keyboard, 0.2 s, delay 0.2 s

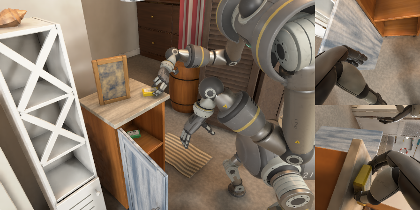R -27 481 910, -72 67 -19, 25 -1 -97, 45, tips 13 13 104, 18 70 105, 5 69 105, -8 34 50, -17 33 45. L 135 505 594, 40 92 1, 92 -40 2, 81, tips 13 10 103, 18 -89 104, 3 -89 105, -11 -90 102, -24 -88 86. Camera 1115, -1 53 85, 100 2 0

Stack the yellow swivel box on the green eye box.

R> r15 x15
